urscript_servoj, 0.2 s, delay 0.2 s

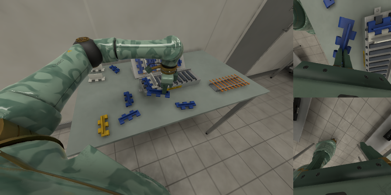R joints 124 85 -94 109 154 -140 80, 383 -457 1100, 1 0 -100, 0 -100 0, 110. L joints 99 27 -90 91 126 -108 26, 517 110 980, 0 -1 -100, 95 30 0, 4. Torso joints 306. Base. Head 26 49. Camera 149 34 1339, 59 29 -75, 44 -90 0
servoj([2.1706, 1.4784, -1.6487, 1.9031, 2.6803, -2.4464, 1.3959]) # right
rq_move(0) # right
servoj([1.7296, 0.4739, -1.5783, 1.5898, 2.1933, -1.8936, 0.4575]) # left
rq_move(246) # left
set_torso([0.306])
set_base([0.000, 0.000, 0.0000])
set_head([0.4515, 0.8481])

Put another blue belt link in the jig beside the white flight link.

servoj([1.6922, 0.4072, -1.4098, 1.2421, 2.2176, -2.0985, -0.3409]) # left
rq_move(255) # left
set_base([0.000, 0.000, -0.0001])
